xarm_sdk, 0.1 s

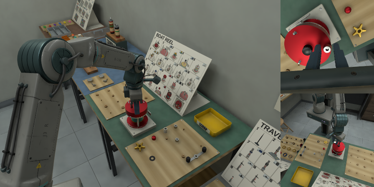R 445 406 124, -1 -1 -100, -24 -97 1, 25. Camera 266 -257 731, 23 76 -61, 94 -33 -5
arm.set_servo_cartesian([445.0, 406.1, 124.1, 179.5, 0.2, -13.6])
arm.set_gripper_position(192)

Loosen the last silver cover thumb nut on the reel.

arm.set_servo_cartesian([445.4, 406.5, 123.9, 179.5, 0.3, -41.0])
